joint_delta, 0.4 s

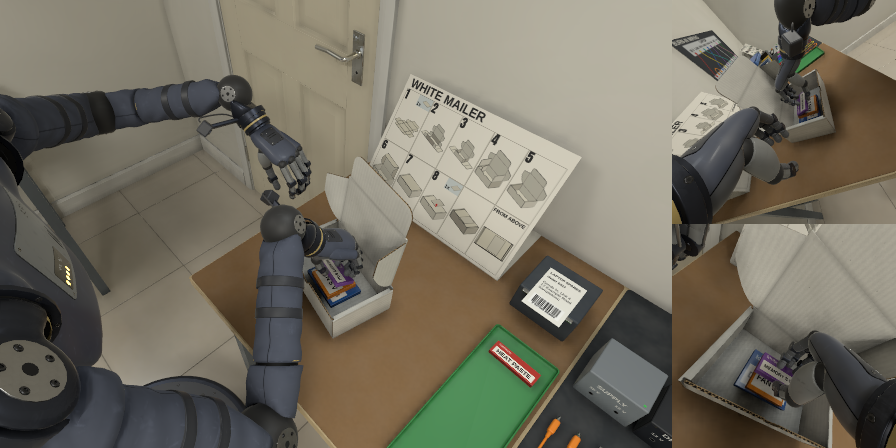R joints 32 14 -47 106 5 -94 50, 528 -49 863, 0 -1 -100, 100 -5 0, 25, tips 14 26 123, 21 60 124, 3 73 127, -12 63 121, -28 65 109. L joints 45 47 -46 99 93 -62 -40, 525 143 934, 6 -20 -98, -28 94 -21, 40, tips 15 -19 125, 21 -74 125, 4 -74 125, -13 -75 122, -27 -77 109. Torso joints 704. Base. Camera 245 -478 1569, 37 55 -75, 84 -55 1

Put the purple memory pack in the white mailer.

R484508487478487539517475t502517497i500496499m501487498r500499500l500496500 L502496499493501498497499t500500499i500500500m500500500r500500500l500500500 B500500500
